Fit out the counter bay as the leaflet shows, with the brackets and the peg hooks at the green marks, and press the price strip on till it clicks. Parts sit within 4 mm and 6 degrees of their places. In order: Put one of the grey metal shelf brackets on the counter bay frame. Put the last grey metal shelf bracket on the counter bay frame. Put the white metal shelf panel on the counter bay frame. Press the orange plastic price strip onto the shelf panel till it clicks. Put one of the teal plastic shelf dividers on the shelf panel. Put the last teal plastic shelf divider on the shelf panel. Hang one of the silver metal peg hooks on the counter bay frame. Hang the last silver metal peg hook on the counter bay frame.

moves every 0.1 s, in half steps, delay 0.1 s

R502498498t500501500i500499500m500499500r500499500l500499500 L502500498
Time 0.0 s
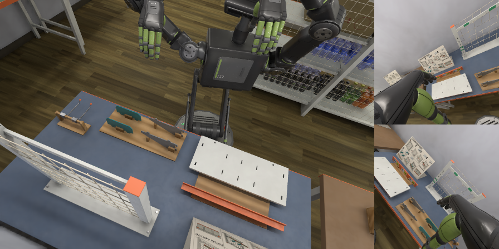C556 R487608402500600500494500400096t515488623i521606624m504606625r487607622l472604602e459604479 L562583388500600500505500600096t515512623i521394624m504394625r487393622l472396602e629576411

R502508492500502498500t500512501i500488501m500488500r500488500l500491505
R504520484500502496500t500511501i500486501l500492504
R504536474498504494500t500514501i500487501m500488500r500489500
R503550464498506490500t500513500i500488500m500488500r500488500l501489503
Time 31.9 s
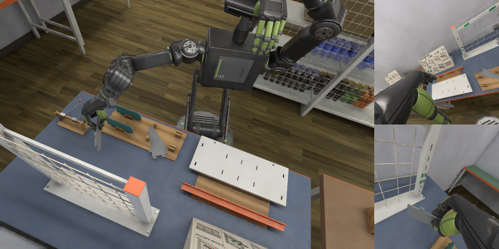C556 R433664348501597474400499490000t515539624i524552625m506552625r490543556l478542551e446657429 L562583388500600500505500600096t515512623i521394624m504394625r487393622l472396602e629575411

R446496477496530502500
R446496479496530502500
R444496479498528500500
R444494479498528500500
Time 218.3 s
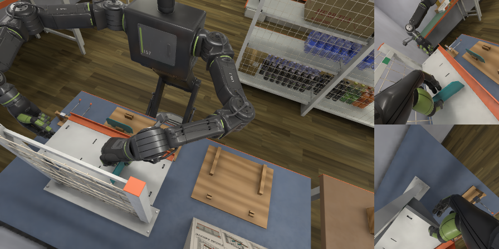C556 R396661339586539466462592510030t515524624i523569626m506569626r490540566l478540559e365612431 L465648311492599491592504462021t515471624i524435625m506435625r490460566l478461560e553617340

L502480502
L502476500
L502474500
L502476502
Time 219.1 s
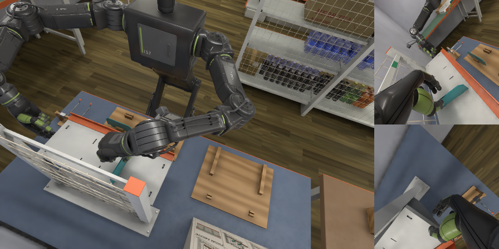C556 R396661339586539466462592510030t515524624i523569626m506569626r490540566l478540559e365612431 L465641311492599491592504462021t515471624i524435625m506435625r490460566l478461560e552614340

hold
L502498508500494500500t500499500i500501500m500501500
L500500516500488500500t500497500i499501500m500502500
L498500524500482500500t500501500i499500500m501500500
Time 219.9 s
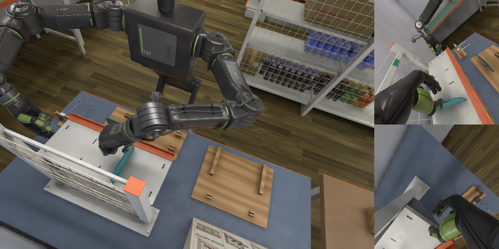C556 R396661340586539466462592510030t515524624i523569626m506569626r490540566l478540559e365612431 L464641318495599490599503484017t515469624i523437625m506437625r490460566l479461559e557612341

L491500540500466500500
L491500540502466500500
L489500542502468500500
L489500542500468500500
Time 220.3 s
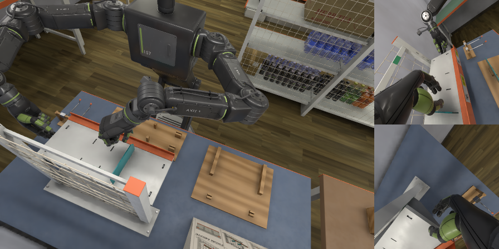C556 R396661339586539466462592510030t515524624i523569626m506569626r490540566l478540559e365612431 L461641326499599489600502509019t515470625i523437625m506436626r490460566l479461560e560609342

L489502542500466500500
L489502544502466500500
L491502544502466498500
L491500542500466498500e470476498
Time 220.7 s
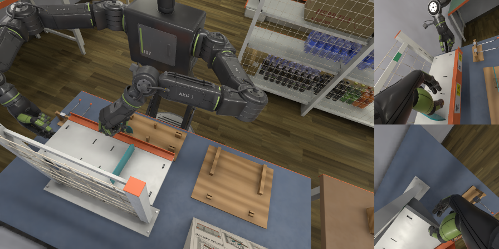C556 R396661340586539466462592510030t515524624i523569626m506569626r490540566l478540559e365612431 L459642337502599490593502536018t515470625i523437625m506436626r490460566l479461560e556604342

L491498540500466500500e464472499
L491498538500468500500
L493498538500468500500
L493498540500466500500
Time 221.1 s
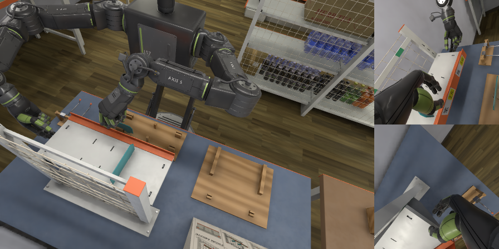C556 R396661340586539466462592510030t515524624i523569626m506569626r490540566l478540559e365612431 L456642345505599491581502558018t515470625i523437625m506436626r490460566l479461560e548599341

L493498542500466500500
L491498542502466500500
L489500542502466498500
L489500540500468498500
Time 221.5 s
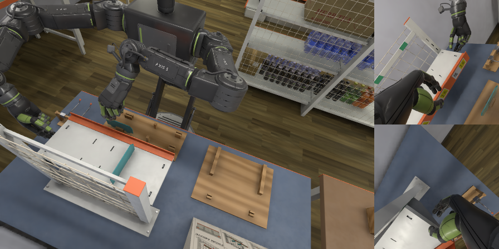C556 R396661340586539466462592510030t515524624i523569626m506569626r490540566l478540559e365612431 L455642353507599493566501575018t515470625i523437625m506436626r490460566l479461560e540596342

L489500540500468500500
L491500540500466500500e438478517
L491504542500468498500e438466525
L481528546502474498500e432476527
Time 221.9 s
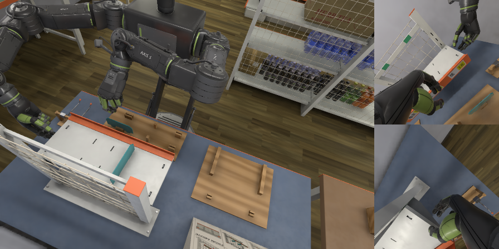C556 R396661339586539466462592510030t515524624i523569626m506569626r490540566l478540559e365612431 L452643363510599495543501590018t515470625i523437625m506436626r490460566l479461560e522589346

L471554548502482500500e426506523
L471574546e430530517
L477586540500498500500e440562507
L488590526e456602495
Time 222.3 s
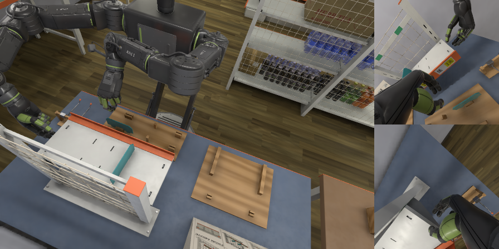C556 R396661340586539466462592510030t515524624i523569626m506569626r490540566l478540559e365612431 L445659372511599496535500594018t515470625i523437625m506436626r490460566l479461560e508595350

L498590512e478622490
L502584506
L502578504e500604500
L502560502e506598502
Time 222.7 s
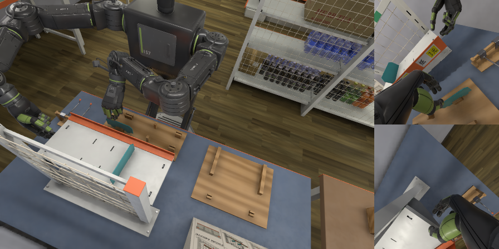C556 R396661339586539466462592510030t515524624i523569626m506569626r490540566l478540559e365612431 L444677374510599496535500594018t515470625i523437625m506436626r490460566l479461560e505619348

L504544500e508570504
L504522500e504536504
Le500508502
hold
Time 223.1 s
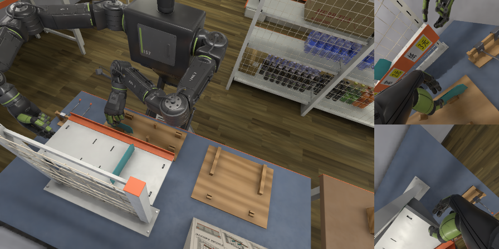C556 R396661340586539466462592510030t515524624i523569626m506569626r490540566l478540559e365612431 L445684374510599496535500594018t515470625i523437625m506436626r490460566l479461560e506628349

hold
L502500502
L502502500e500510502
L502506500e504522502
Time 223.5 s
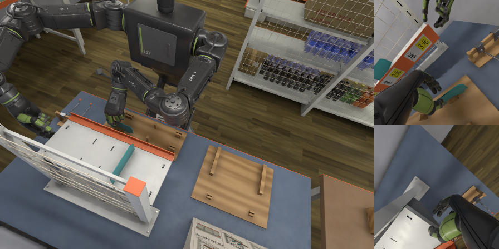C556 R396661340586539466462592510030t515524624i523569626m506569626r490540566l478540559e365612431 L444684374510599496535500594018t515470625i523437625m506436626r490460566l479461560e506629349

L502508500
L502510500
L502510500
L502510500
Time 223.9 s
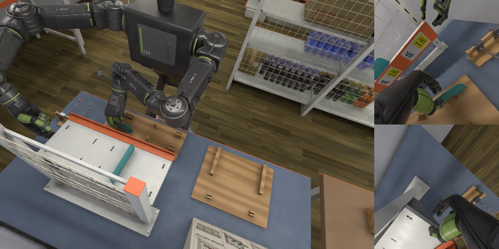C556 R396661340586539466462592510030t515524624i523569626m506569626r490540566l478540559e365612431 L444687374510599496535500594018t515470625i523437625m506436626r490460566l479461560e507632349

L502510502
L502510502
L502508502
L502508500
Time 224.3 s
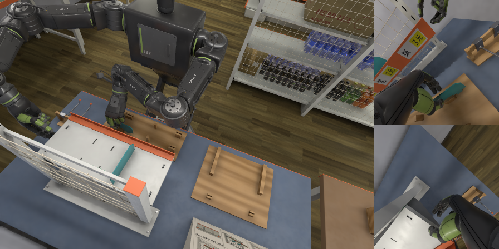C556 R396661340586539466462592510030t515524624i523569626m506569626r490540566l478540559e365612431 L444689374510599496535500594018t515470625i523437625m506436626r490460566l479461560e507633350

L502510500
L500510500
L500510502e500514504
L500508502e502518504
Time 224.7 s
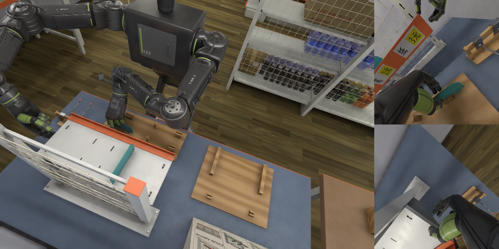C556 R396661340586539466462592510030t515524624i523569626m506569626r490540566l478540559e365612431 L444691373510599496535500594018t515470625i523437625m506436626r490460566l479461560e507634350

L502508500
L502506498
hold
hold
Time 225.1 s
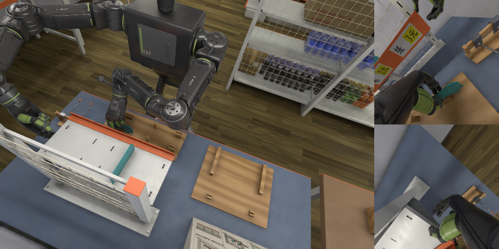C556 R396661340586539466462592510030t515524624i523569626m506569626r490540566l478540559e365612431 L444693373510599496535500594018t515470625i523437625m506436626r490460566l479461560e507637351

Lt500495499i500503500m500504499
Lt500494499i500504500m500506499
Lt500494500i500504500
Li500505500m500504500
Lt500497500i500505500m500504500
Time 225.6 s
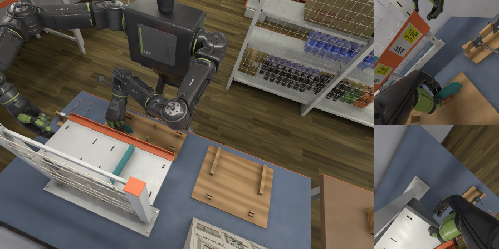C556 R396661340586539466462592510030t515524624i523569626m506569626r490540566l478540559e365612431 L444693373510599496535500594008t515464624i523441625m506441625r490460566l479461560e507637351

Lt500496500i500505500m500504500
Lt500495500i500505500m500504500
Li500505500m500504500
Lt500497499i500502499m500501500
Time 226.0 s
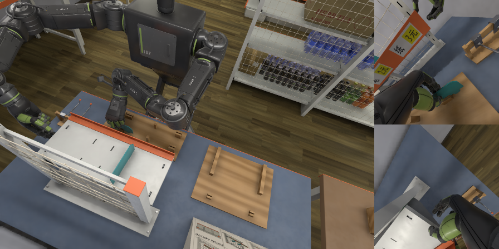C556 R396661340586539466462592510030t515524624i523569626m506569626r490540566l478540559e365612431 L444693373510599496535500594001t515461625i524446626m506445625r490460566l479461560e507637350

Lt501490496i499504498m500503498r500500498l500499499
Lt502482492i498507496m499506496r500500497l500500497
Lt502480491i498509496m499508495
Lt502481492i497510496m499509495r500500497l501500497
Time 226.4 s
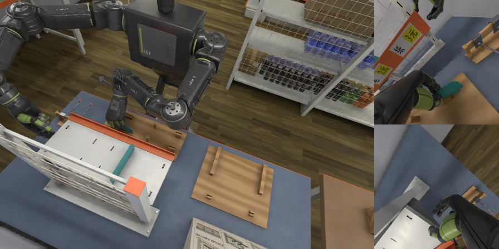C556 R396661340586539466462592510030t515524624i523569626m506569626r490540566l478540559e365612431 L444693373510599496535500594000t515459624i524446625m506446625r490460564l479461558e507637351

Lr500500497
Ll501499498
Lr500500497l500500498
hold
